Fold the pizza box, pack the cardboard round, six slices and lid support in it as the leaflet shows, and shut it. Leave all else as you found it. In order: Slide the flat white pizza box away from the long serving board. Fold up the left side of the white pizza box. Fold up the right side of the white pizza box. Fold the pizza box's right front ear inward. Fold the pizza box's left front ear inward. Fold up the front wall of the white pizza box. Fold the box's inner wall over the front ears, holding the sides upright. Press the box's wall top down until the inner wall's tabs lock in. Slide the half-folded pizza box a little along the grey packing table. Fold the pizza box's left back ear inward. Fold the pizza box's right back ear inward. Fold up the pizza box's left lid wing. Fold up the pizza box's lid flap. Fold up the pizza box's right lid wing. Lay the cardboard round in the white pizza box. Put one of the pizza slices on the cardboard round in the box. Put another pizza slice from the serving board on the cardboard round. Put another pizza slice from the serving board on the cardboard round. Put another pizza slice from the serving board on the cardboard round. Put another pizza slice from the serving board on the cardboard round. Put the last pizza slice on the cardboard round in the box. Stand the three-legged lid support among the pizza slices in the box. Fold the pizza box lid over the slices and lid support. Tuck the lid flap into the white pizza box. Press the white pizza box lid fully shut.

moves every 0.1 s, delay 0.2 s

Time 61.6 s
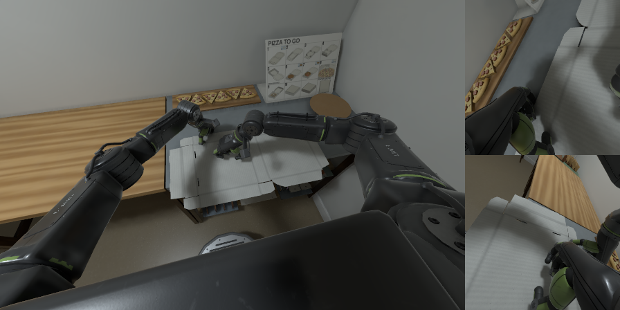C557 R500648337514599498402514514030t516516607i516578608m506544575r490540566l478539560e586579312 L472650367490597476462474411030t516484607i516422607m506456574r490460566l479461560e435582290 E487556

R501513498i500501501
R502512498 L500496499502500499500
Ri499504503 L500492497506500497500i500502499
R503510497i499505505 L500490495508500496500
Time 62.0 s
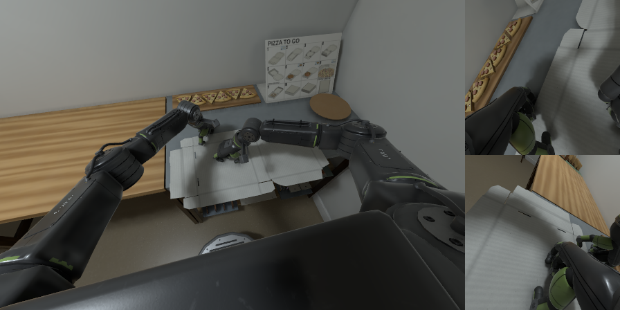C557 R499652338511599499402511514028t516516607i517575604m506544575r490540566l478539560e585582312 L472651367490597477462475411031t516484607i516420608m506456574r490460566l479461560e434583290 E487556

R504510497i498506506 L501490494506500497500
Ri498508506 L502489493505500498500i501505498
Ri498509507 L503487489505500498500
Ri498510507 L503487485506501497500i501506498
